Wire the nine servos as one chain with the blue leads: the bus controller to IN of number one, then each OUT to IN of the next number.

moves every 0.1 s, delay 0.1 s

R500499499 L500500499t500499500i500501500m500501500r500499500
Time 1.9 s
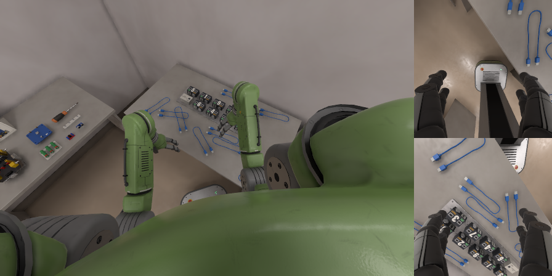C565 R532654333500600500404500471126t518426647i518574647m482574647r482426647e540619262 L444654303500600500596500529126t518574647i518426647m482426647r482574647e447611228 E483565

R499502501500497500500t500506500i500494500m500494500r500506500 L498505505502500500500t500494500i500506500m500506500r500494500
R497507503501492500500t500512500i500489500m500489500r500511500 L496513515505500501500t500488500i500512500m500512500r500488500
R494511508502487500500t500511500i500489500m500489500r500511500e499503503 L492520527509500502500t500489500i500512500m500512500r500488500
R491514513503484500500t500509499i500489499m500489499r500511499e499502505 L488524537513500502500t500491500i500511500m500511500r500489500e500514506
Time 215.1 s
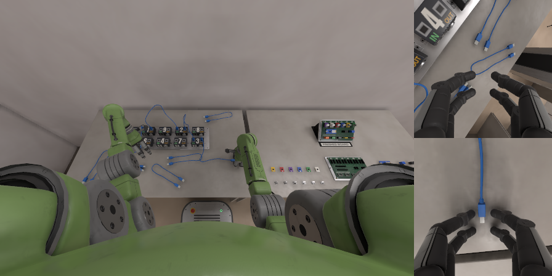C561 R547706324501600500511500599026t518479646i518521646m482521646r482479646e547623249 L412675324530588464555453431027t518521646i518479647m482479647r482521647e429606279 E500560

Rt500504500i500496500m500496500r500505500
Rt500504500i500496500m500496500r500505500
Rt500504500i500496500m500496500r500505500
Rt500504500i500496500m500496500r500505500
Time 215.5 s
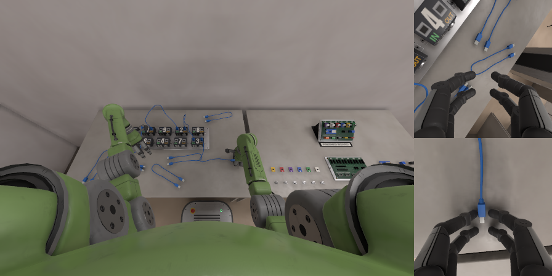C561 R547706324501600500511500599016t518484646i518517646m482517646r482485646e547623249 L412675324530588464555453431027t518521646i518479647m482479647r482521647e428605279 E500560

Rt500504500i500496500m500496500r500505500
Rt500499500i500495500m500496500r500505500
Ri500501500m500496500r500505500
Ri500501500m500496500r500505500
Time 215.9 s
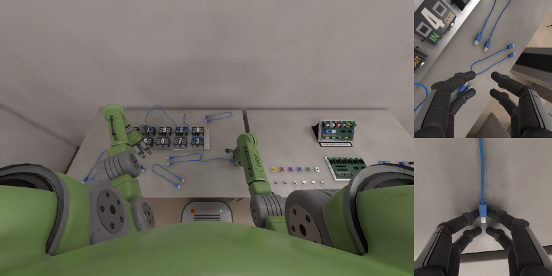C561 R547706324501600500511500599010t518487647i518514647m482512646r482490647e547623249 L412675324530588464555453431027t518521646i518479647m482479647r482521647e428606279 E500560

Rm500496500r500504500
R500500499m500496500
Rm500495500
Rt500511496i500483493m500484493r500516492
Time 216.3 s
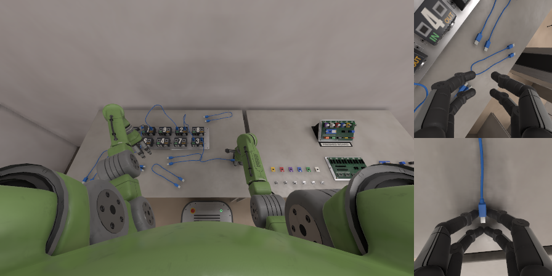C561 R547706324501600500511500599012t518486646i518514647m482508647r482494647e547623249 L412675324530588464555453431027t518521646i518479647m482479647r482521647e428606279 E500560

Rt500522489i500467482m500469480r500532479
Rt500530482i500458470m500460467r500542466
Ri500460472m500461469
Ri500460472
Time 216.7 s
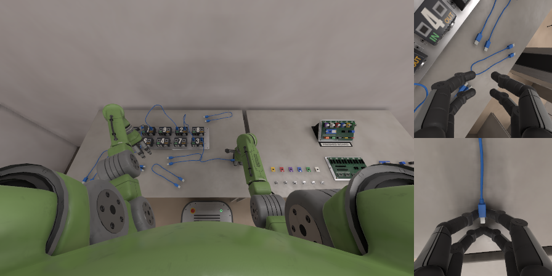C561 R546706324501600500511500599006t518488645i518511646m482505646r482496646e547623249 L412675324530588464555453431027t518521646i518479647m482479647r482521647e428606279 E500560

hold
hold
R500486499501501500500
R498473498503502500500
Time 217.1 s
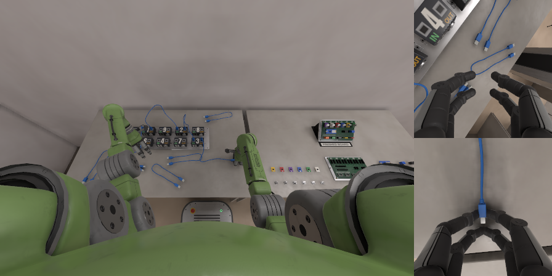C561 R546706324501600500511500599006t518489645i518511646m482505645r482496646e547623249 L412675324530588464555453431027t518521646i518479647m482479647r482521647e428605279 E500560

R487470497508506499500
R474473497512510499500
R464481497514512501500
R458490497516511503500
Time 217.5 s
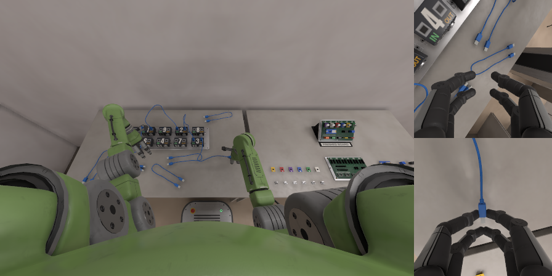C561 R539693324503599514522486597006t518489645i518511646m482505645r482496646e547619241 L412675324530588464555453431027t518521646i518479647m482479647r482521647e428605279 E500560

R456496498516510505500
R456497499515509507500
R456498499515508509500
R457499499515506511500 L503499499
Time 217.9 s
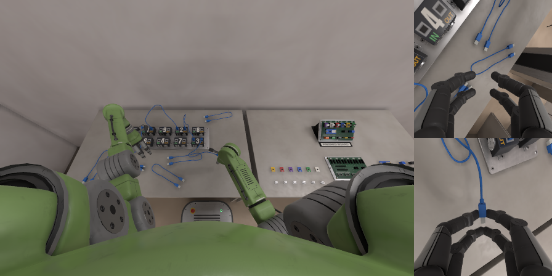C561 R519691324499593536537467587006t518489645i518511646m482505645r482496646e551619233 L412675324530588464555453431027t518521646i518479647m482479647r482521647e429606280 E500560

R458499499514505513500 L514501499499501499500
R458498500513504515500 L528503500497502497500
R459499500512503516500 L542505501496502495500
R460500500511502517500e504506500 L551507502495502495500e515503505
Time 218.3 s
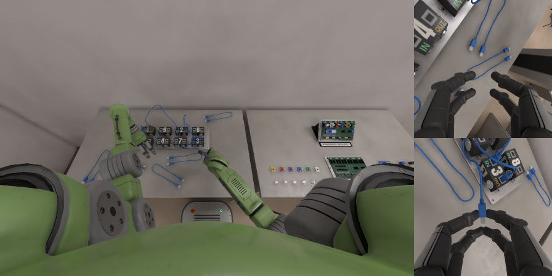C561 R503690325488584553549459577006t518489645i518511646m482505645r482496646e555621231 L419676325531587461552450431027t518521646i518479647m482479647r482521647e431605280 E500560

R461499501509500518500 L554508502495503494500e516506506
R463499501508499518500e501506501 L554507502495503493500e516508507
R470499501506499515500e500501502 L554506502495502493500e515506509
R478500500504499511500 L553507502495502494500
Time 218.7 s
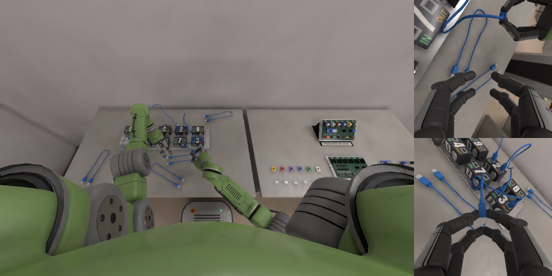C561 R483688326468569565561463570006t518489645i518511646m482505645r482496646e555623232 L444678325537580452544440433027t518521646i518479647m482479647r482521647e437605282 E500560

R488500499502499506500 L543506501496502494500
L530504501498501495500
R500500499500499501500 L516501500
L506500499
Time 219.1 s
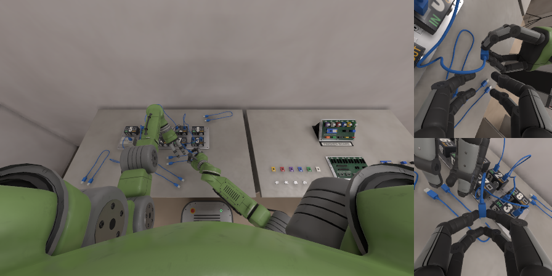C561 R479688326462565566563466570006t518489645i518511646m482505645r482496646e555624233 L460680326541574447538434436027t518521646i518479647m482479647r482521647e443606287 E500560

hold
hold
L500499500
hold
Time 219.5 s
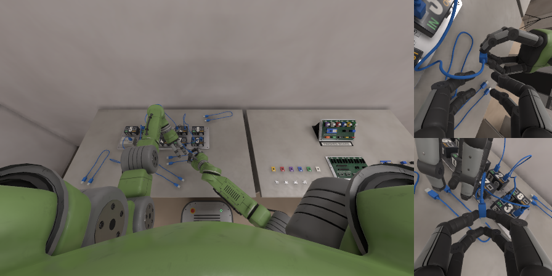C561 R479688326462565566563466570006t518489645i518511646m482505645r482496646e555624233 L461680326541574448538434435027t518521646i518479647m482479647r482521647e443606287 E500560

L501500500
L506502500500499500500
L511504500
L514505501500499500500
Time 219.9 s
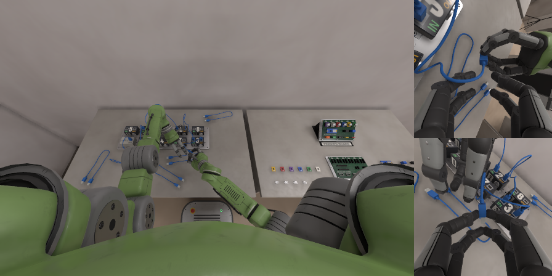C561 R479688326462565566563467570006t518489645i518511646m482505645r482496646e555624233 L463681326542574448538433436027t518521646i518479647m482479647r482521647e443607287 E500560

L515505502
L512504502
L508503501
L505501500
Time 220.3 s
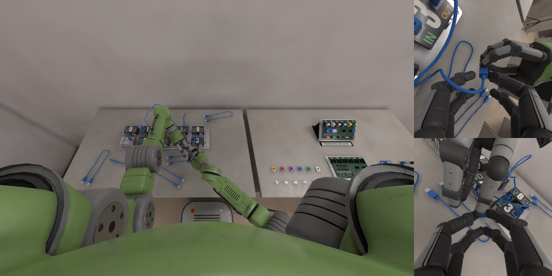C561 R479688326462565566563466570006t518489645i518511646m482505645r482496646e555624233 L468683327542574448539433436027t518521646i518479647m482479647r482521647e445608288 E500560

hold
hold
Lt500498500i500503500m500503500r500497500
Lt500496500i500505500m500505500r500495500
Lt500496500m500505500r500495500
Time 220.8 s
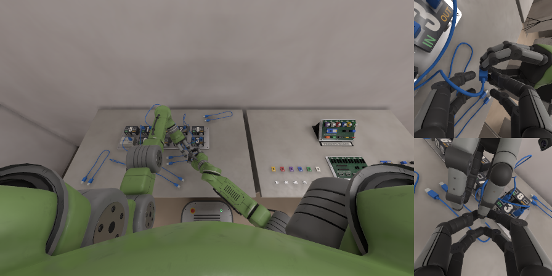C561 R479688326462565566563466570006t518489645i518511646m482505645r482496646e555624233 L469683327542574448539433436026t518521646i518479647m482479647r482521647e446608288 E500560

Lt500496500i500505500m500505500r500495500
Lt500496500i500505500m500505500r500495500
Lt500496500i500505500m500505500r500495500
Lt500496500i500505500m500505500r500494500
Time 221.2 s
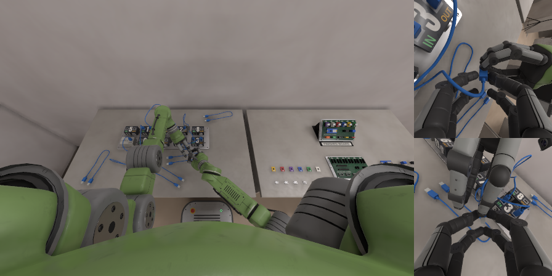C561 R479688326462565566563467570006t518489645i518511646m482505645r482496646e555624233 L469683327542574448539433436015t518516646i518485647m482485647r482515647e446608288 E500560

Lt500501500i500500499m500506500r500494500
Lt500501500m500506500r500494500
Lm500506500r500494500
Lm500506500r500494500
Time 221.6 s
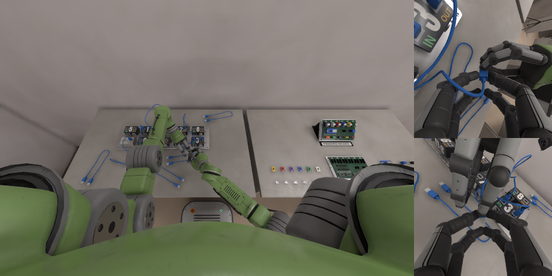C561 R479688326462565566563466570006t518489645i518511646m482505645r482496646e555624233 L469683327542574448539433436014t518515647i518486647m482490647r482509647e446608288 E500560

Lm500506499r500494499
Lt500499500m500503499r500497499
Lt500487495i500517493m500520489r500480489
Lt500476488i500533482m500535476r500465476
Lt500469481i500541471m500544464r500456464
Lt500470482i500540473m500543466
Lm500542466r500458466
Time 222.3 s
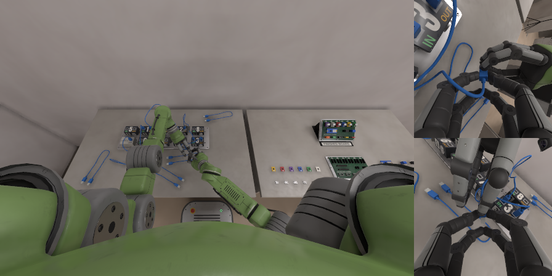C561 R479688326462565566563466570006t518489645i518511646m482505645r482496646e555624233 L469683327542574448539433436009t518512646i518488645m482495647r482504647e446608288 E500560

R501500499
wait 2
Rt501522488i499468481m500469479r500533478
Rt500508497i500488495m500488495r500512494
Rt500499500i500500501m500501500r500499500
Ri500501500
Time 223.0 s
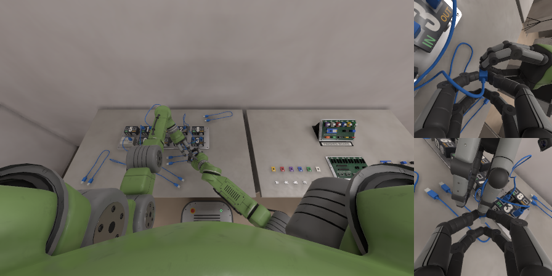C561 R479688326462565566563466570007t518488645i518511646m482506646r482496646e555624233 L469683327542574448539433436008t518512645i518488645m482495647r482504647e446608288 E500560

Rt500499499i500501499m500501499r500499499
Rt500498499i500502499m500501499r500499499
Rt500495500i500505500m500506500r500494500
Rt500493501i500506500m500509500r500489500
Rt500495502i500504501m500509501
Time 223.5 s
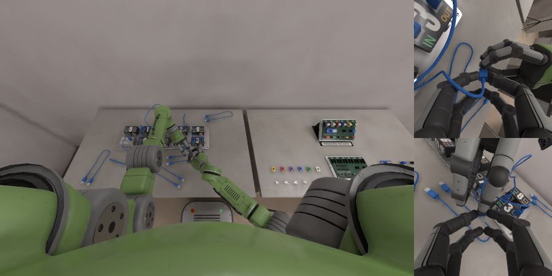C561 R479688326462565566563466570014t518484645i518515646m482509646r482492646e555624233 L469683327542574448539433436008t518512645i518488645m482495647r482504647e446608288 E500560

Rt500499501
R501498498t500499501i500503501m500506501r500493501
R505491491t500499500i500503500
R508484485499501499500 L500499499501500500500
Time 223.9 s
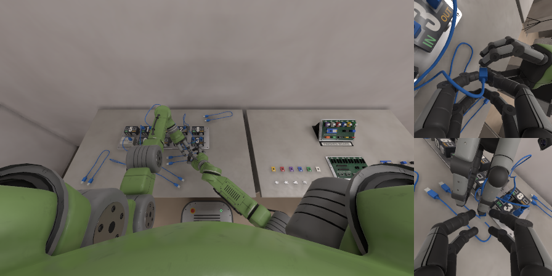C561 R479688326462565566563466570023t518480647i518519647m482518647r482482646e555623233 L469683327542574448539433436008t518512645i518488645m482495647r482504647e446608288 E500560

R509483484496502496500m500502500 L497499500504503499500
R509485485491503492500 L492499503508507498500
R512486487487505488500 L485499507513512496500
R517486489485506486500 L480499510518516495500
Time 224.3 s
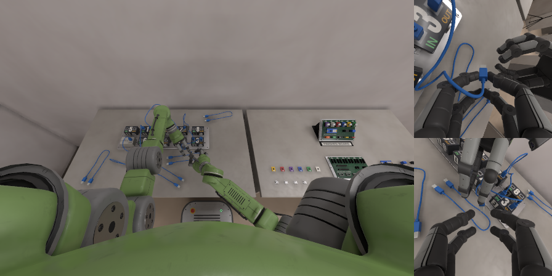C561 R483682320467571562563467571027t518479647i518522647m482521647r482479647e558619230 L467683328541577450534437431008t518512645i518488645m482495647r482504647e445609287 E500560

R519491493486505486500 L478499511520519495500
R517495497489504489500 L478499512520520496500
R511498499494503493500 L479498512520521497500
L479497512519521497500
